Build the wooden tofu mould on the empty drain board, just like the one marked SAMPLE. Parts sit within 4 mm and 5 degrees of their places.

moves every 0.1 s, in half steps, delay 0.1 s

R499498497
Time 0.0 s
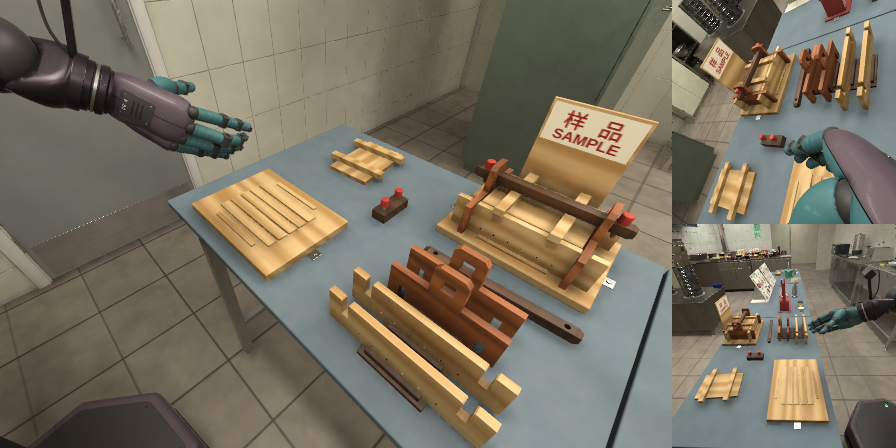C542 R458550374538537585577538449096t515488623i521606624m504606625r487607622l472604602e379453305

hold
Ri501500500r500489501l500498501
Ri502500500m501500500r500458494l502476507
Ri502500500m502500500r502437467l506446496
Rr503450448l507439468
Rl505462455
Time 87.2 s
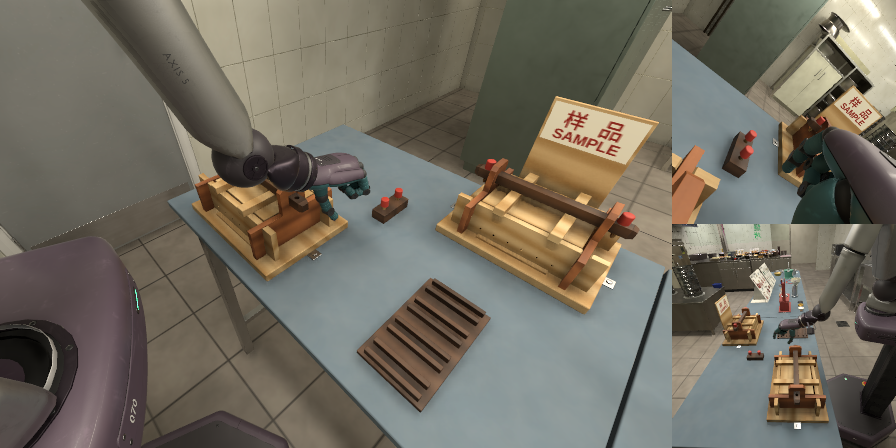C542 R513592371538592512573462557038t515510625i515583626m506543574r490540566l478539560e443475333

R560514561473520460500t500507499i500497499m499500500r499500500l501500500
R564518569471520465500t500508499i500491499r500500501
R568522581468516477500t500508500i500495500m500500501r500500501l500500501
R571526586465510491500t500503500i500495500
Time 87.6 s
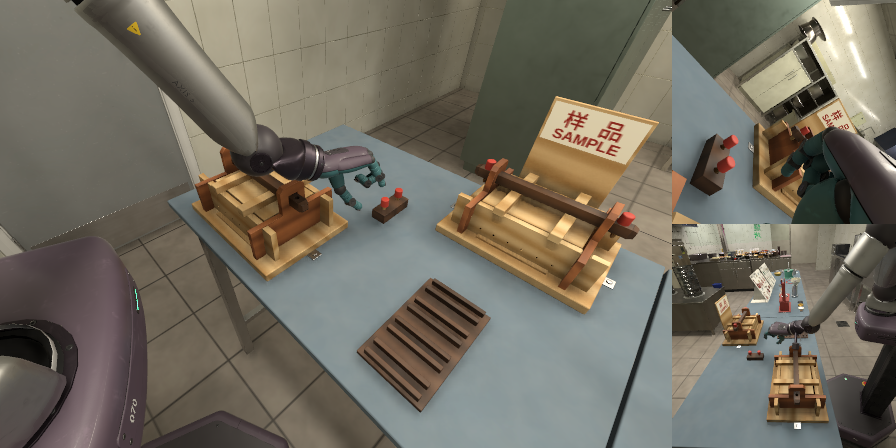C542 R523593380556583494571456555029t515517624i515577625m506543574r490540566l479539560e433490346

R568528583466502508500t500503500i500495500
R562528575468496521500t500499500i500499500
R554524568471490533500t500505499i500495499m500500499r500500499l500500499
R549520562475486538500t500503500i500498500m500500501r500500499l500499500
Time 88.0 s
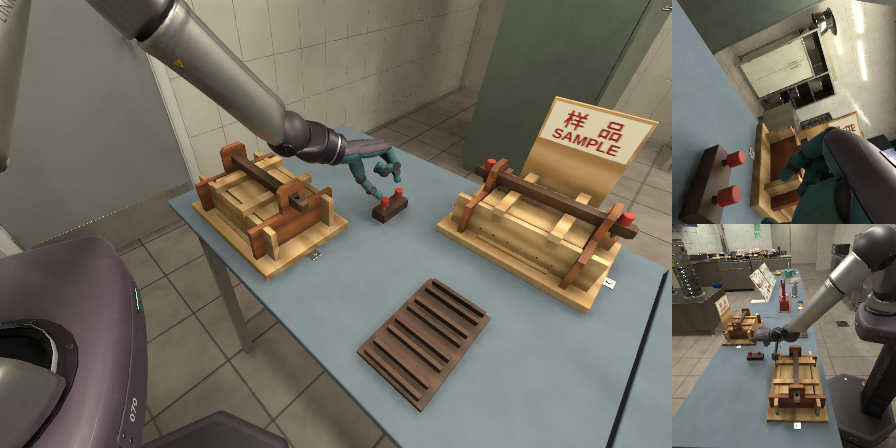C542 R534598392553582477573469561024t515519624i515574625m506543574r490540566l479539560e444496349

R545516557478484541500t500505499i500494499m500500499l500500499
R538512550481482538500t500499500i500501500m500500501r500500501l500500501
R526504536487486527500t500499500i500501500
hold
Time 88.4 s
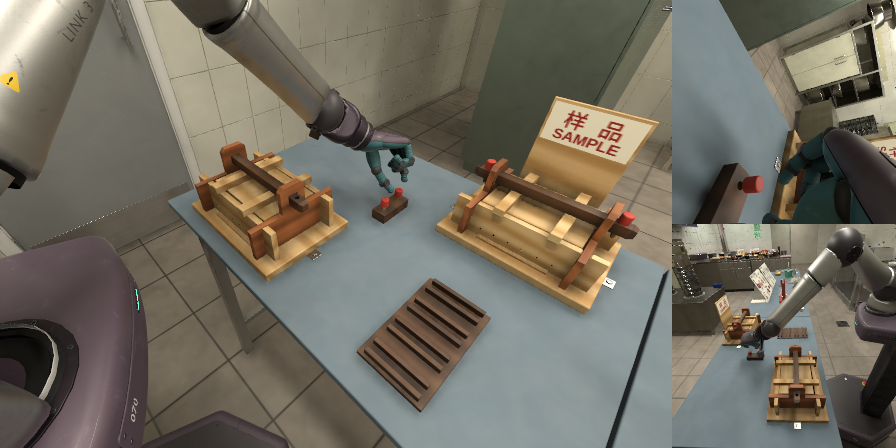C542 R540602401537588470572493569019t515523624i515570625m506543574r490540566l478539560e466495344

R504496506498496508500
hold
hold
hold
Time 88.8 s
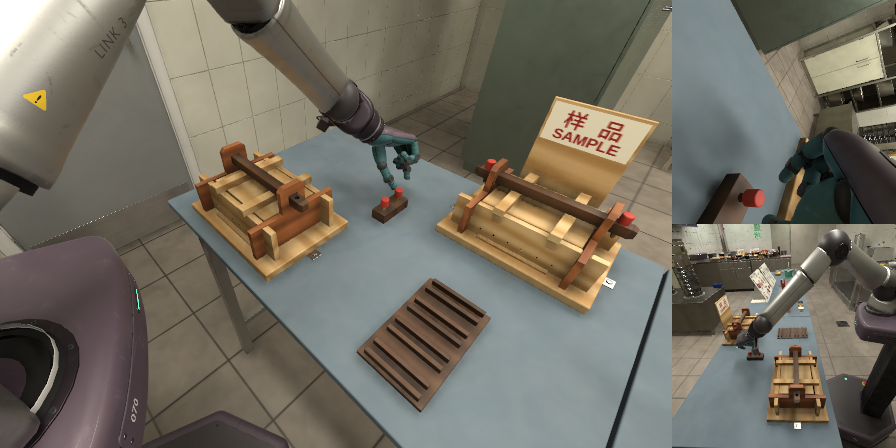C542 R541602403534589469571498570020t515522624i515572625m506543575r490540566l478539560e470495342

hold
R499514497
R499528497503498499500t500504500i500497500
R499538497
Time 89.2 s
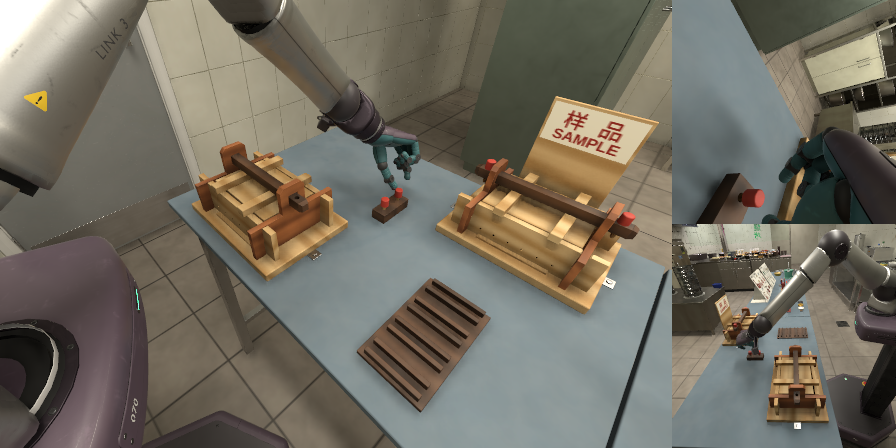C542 R541603403533589469571498571019t515523624i515571625m506543575r490540566l478539560e470496343

R499538497i500496500
R499528497500500500500t500503500i500496500
Rt500503500
R499508497i500496500
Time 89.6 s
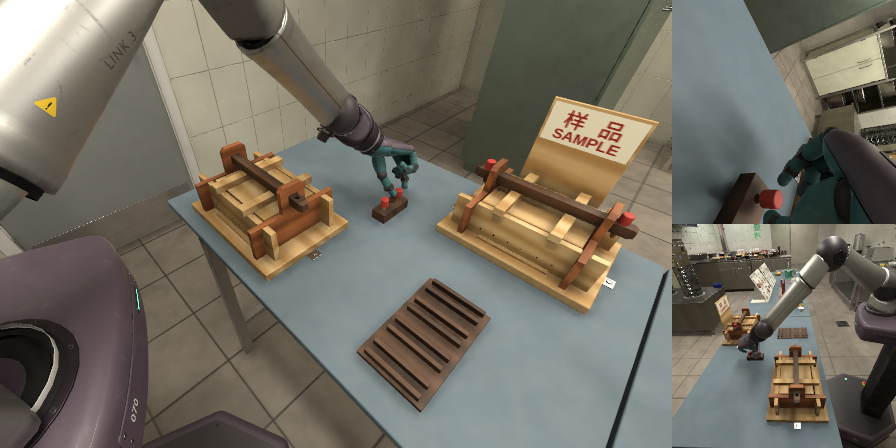C542 R541609403534589470570497571012t515528624i516567625m506543575r490540566l478539560e469500345

R499504497t500503500i500496500
Rt500503500i500496500
Rt500503500i500496500
Rt500503500i500496500
